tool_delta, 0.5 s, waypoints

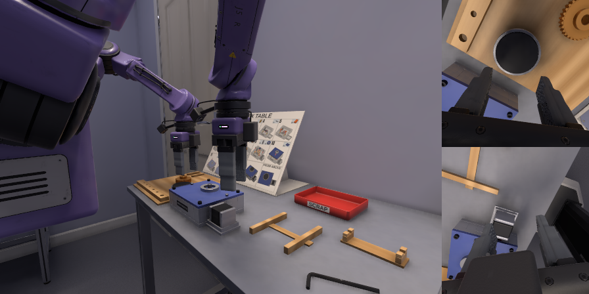R 23 125 425, 0 100 -1, -39 0 -92, 56. L -115 167 703, 0 100 0, 50 0 86, 60. Base. Camera 253, 0 14 99, 100 2 0

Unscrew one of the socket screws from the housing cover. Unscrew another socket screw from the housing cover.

R464490515500499559487 L470502498500500633486
